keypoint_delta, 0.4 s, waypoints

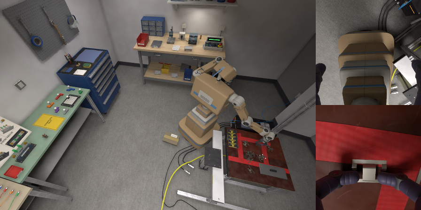R 1150 1670 672, 0 100 0, 98 0 -19, 24, tips 0 -20 130, 0 20 130. L 815 1335 1282, 0 100 0, 61 0 -79, 126, tips 0 75 146, 0 -74 147. Base. Camera 1673, -3 78 62, 100 4 0

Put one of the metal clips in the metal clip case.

R500506500506500498496499500t500504501i500496501 L500500500 B500500500
